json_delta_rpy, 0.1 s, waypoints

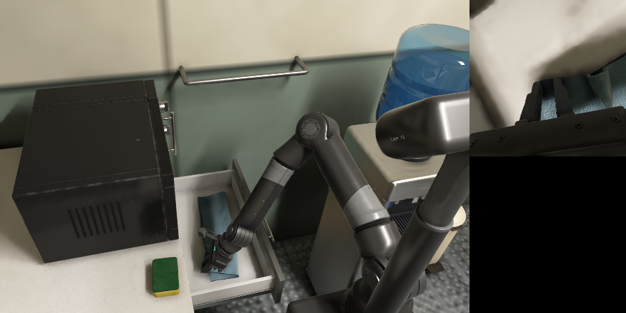R 414 395 642, 16 47 -87, 95 -32 0, 21. Camera -358 540 1824, 73 -22 -65, -25 -97 4

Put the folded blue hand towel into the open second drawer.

{"arm": {"position": {"x": -0.1, "y": 0.1, "z": -1.2}, "rotation": {"roll": 0.0, "pitch": 0.1, "yaw": 0.0}, "grip": 0.18}}
